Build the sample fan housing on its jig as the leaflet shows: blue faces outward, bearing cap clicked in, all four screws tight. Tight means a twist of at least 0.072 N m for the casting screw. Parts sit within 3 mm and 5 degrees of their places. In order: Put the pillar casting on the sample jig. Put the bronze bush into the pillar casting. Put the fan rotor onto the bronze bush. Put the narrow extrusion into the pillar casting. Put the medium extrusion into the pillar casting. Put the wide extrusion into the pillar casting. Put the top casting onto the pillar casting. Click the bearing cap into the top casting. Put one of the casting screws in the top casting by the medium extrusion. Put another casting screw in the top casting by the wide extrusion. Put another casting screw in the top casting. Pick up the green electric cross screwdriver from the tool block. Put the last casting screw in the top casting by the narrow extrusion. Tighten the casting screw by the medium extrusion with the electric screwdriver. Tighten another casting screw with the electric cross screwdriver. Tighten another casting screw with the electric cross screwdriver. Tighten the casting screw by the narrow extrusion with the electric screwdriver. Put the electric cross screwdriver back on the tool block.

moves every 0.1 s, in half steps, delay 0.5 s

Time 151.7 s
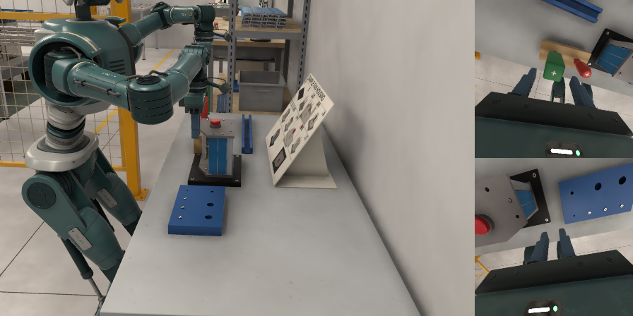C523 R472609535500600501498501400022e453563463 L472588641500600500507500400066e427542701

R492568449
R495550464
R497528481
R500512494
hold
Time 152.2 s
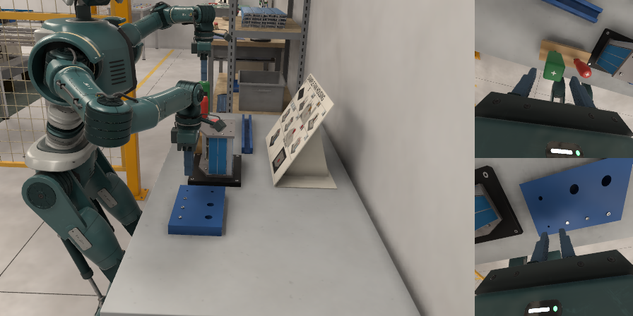C523 R470628518500600500498500400022e438569452 L472588641500600500507500400066e427542701

R500500500
hold
R500502500
R500510500e502496500
R500516500500498500500
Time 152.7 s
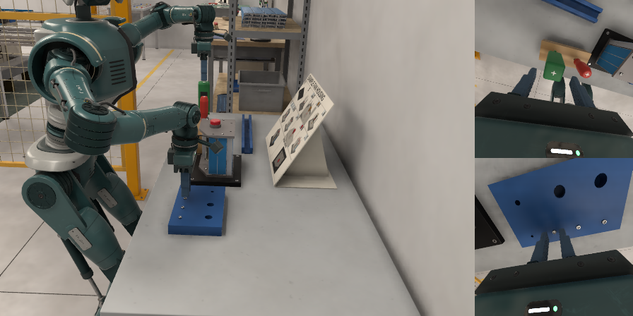C523 R469637512500600500498500400022e431571448 L472588642500600500507500400066e428541701

R502516500
R500514500
hold
hold
R500500500500500500478
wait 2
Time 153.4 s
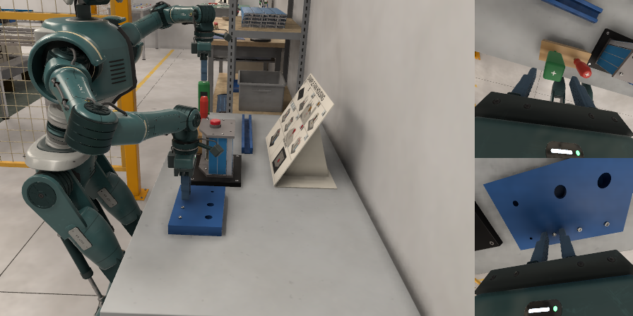C523 R469640512500600500499500400022e431571449 L472588641500600500507500400066e428541701

hold
hold
hold
hold
hold
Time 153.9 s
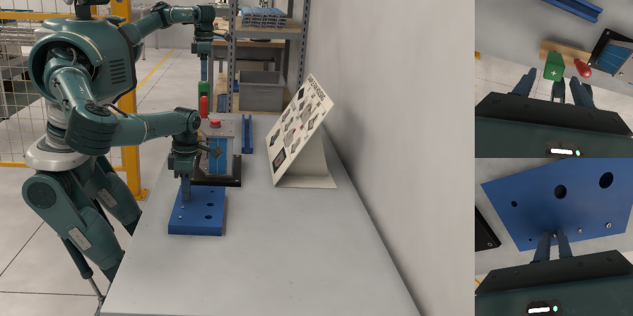C523 R469641512500600500499500400011e431572449 L472588642500600500507500400066e428541701

R500484500
R501468502
R505450514
R511438530
R518426550
R524418566
R527418571e574472550
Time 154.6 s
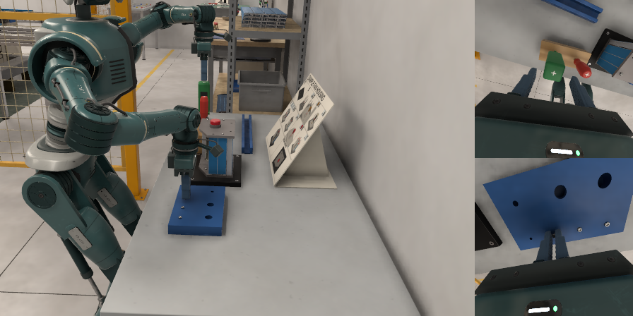C523 R469638512500600500499500400008e431571448 L472588641500600500507500400066e428541701

R529420573
R533424574
R536430577
R540446585
R542460593
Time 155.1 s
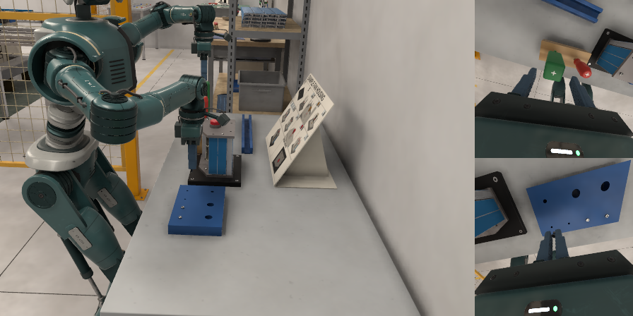C523 R473620523500600500499500400008e441567454 L472588641500600500507500400066e428541701

R541468597
R539472599
R538480601
R540492601
R539512597
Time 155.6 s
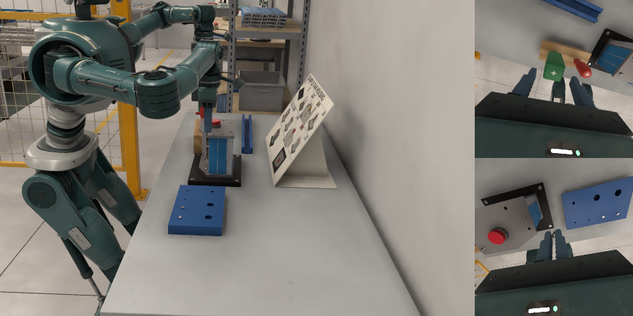C523 R483602545500600500499500400008e460560472 L472588641500600500507500400066e428541701

R536530587
R526538558
R515536529
R508522508
R504510501
